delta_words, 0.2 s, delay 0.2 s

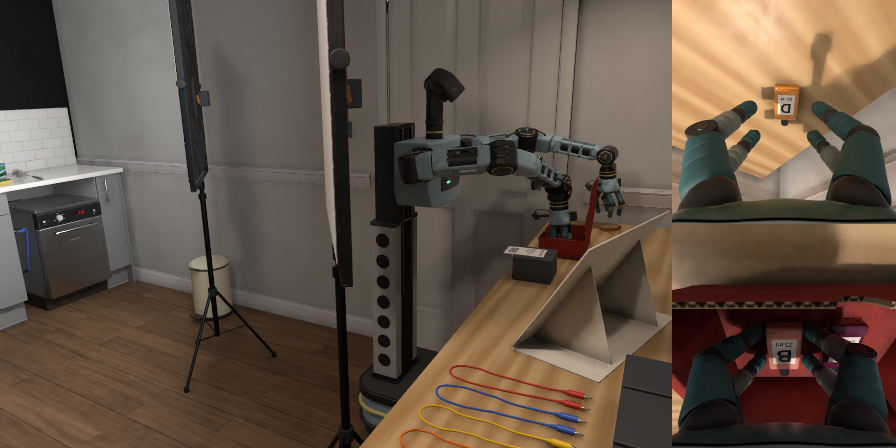R 763 552 1698, 11 99 -6, 52 0 85, 41, tips 19 -28 130, 19 29 131, -19 29 131, -19 -29 131. L 1043 493 1941, 12 99 2, -12 -1 99, 56, tips 19 36 131, 19 -36 131, -19 -36 131, -19 35 131. Base. Camera 1392, -1 25 97, 100 4 0

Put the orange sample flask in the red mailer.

R left 4 up 38 away 2 open 1t500499500i500500500m500500500r500499500 L right 0 open 1t500500500i500500500m500499500r500500500 B500500500
